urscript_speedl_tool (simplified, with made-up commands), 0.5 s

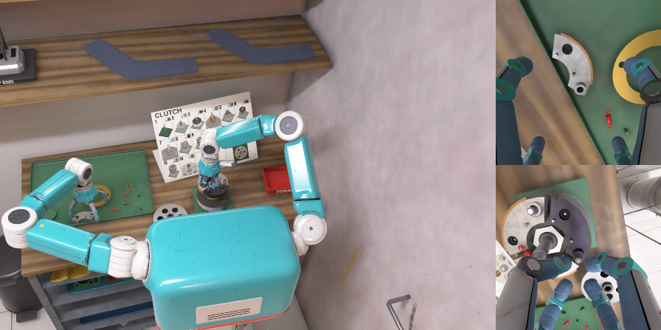R -27 1370 1090, 0 100 -1, -73 -1 -69, 22, tips 0 -18 123, 18 0 123, 0 17 123, -18 0 123. L -462 1476 1027, 0 100 -1, -60 1 80, 116, tips 0 65 123, 65 0 123, 0 -65 124, -65 0 124. Base. Camera 1555, 6 75 65, 100 -9 0

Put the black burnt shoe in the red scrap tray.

right: speedl(in_tool([0.000, -0.001, 0.076, 0.01, 0.00, -0.01]), a=5)
right: rq_move(209)
right: set_thumb([0.000, 0.000, 0.000])
right: set_index([0.000, 0.000, 0.000])
right: set_middle([0.000, 0.000, 0.000])
right: set_ring([0.000, 0.000, 0.000])
left: speedl(in_tool([0.000, 0.000, 0.000, 0.00, 0.00, 0.00]), a=5)
left: rq_move(78)
left: set_thumb([0.000, -0.015, 0.001])
left: set_index([-0.034, 0.000, 0.001])
left: set_middle([0.000, 0.029, 0.001])
left: set_ring([0.032, 0.000, 0.001])
set_base([0.000, 0.000, 0.000])
